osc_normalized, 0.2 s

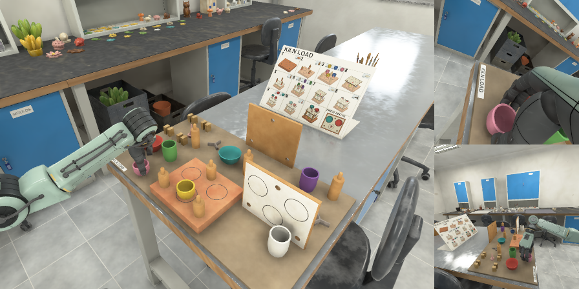R 462 90 45, 0 0 -100, 34 94 0, 46, tips 19 22 149, 31 87 150, 8 87 150, -13 48 79. Base. Camera 215 -606 645, 51 61 -60, 77 -64 0

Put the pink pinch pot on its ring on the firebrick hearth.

[0.000, 0.000, 0.036, 0.000, 0.000, -0.014, 0.48, 0.003, 0.015, -0.001, 0.001, -0.007, -0.002, -0.003, -0.009, -0.002, 0.000, 0.000, -0.012, 0.000, 0.000, 0.000]
